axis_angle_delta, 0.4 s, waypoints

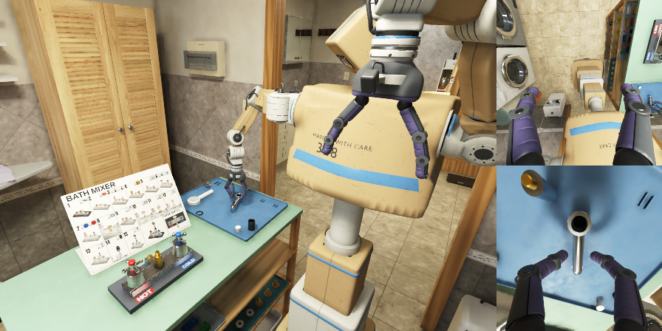R -65 -562 66, 0 0 -100, -39 92 0, 35, tips 0 -26 146, 0 25 147. L 386 120 594, 1 0 -100, 0 -100 0, 126, tips 0 75 146, 0 -74 147. Base. Camera 832 220 759, -72 -57 -40, -62 78 1

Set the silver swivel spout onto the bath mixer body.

right position: 0.1 -0.2 -0.7; thumb: 0.0 0.0 0.0; index: 0.0 -0.1 0.0
left position: 0.0 0.0 0.0; rotation: 0.33 0.94 -0.12 0.1
base: 0.0 0.0 0.0
